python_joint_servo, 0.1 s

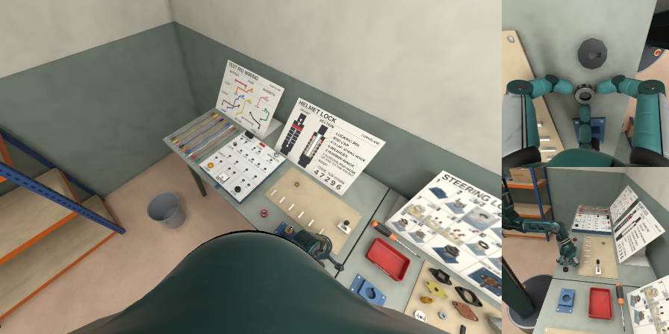R joints 48 -12 106 -22 -61 -145, 246 -240 -2, 0 0 -100, -20 98 0, 41, tips 0 -29 136, 25 14 136, -25 14 136. Torso joints 749. Base. Camera 101 -2 833, 57 -1 -82, -2 -100 0
arm.servo_j([0.845, -0.204, 1.857, -0.378, -1.057, -2.531])
arm.gripper.move(0.041)
arm.move_thumb(0.000, -0.029, 0.136)
arm.move_index(0.025, 0.014, 0.136)
arm.move_middle(-0.025, 0.014, 0.136)
torso.move(0.749)
base.move(0.000, 0.000, 0.000)

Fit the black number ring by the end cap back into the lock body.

arm.gripper.move(0.035)
arm.move_thumb(0.000, -0.024, 0.136)
arm.move_index(0.022, 0.013, 0.136)
arm.move_middle(-0.022, 0.013, 0.136)
